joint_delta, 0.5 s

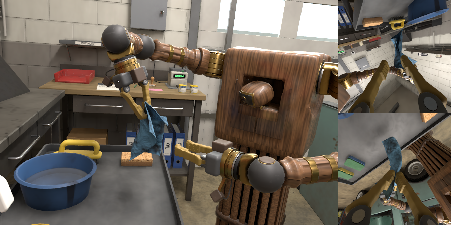R joints 103 35 84 71 -57 -91 -46, 533 -180 1070, -20 36 -91, -97 9 25, 2. L joints 67 27 99 74 -18 -48 -97, 521 -45 1004, -9 -99 -6, 100 -9 0, 30. Torso joints 416. Camera 1073 293 1265, -78 -57 -25, -60 80 8

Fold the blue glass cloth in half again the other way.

R514496500491509486501498 L460490535477531471454500
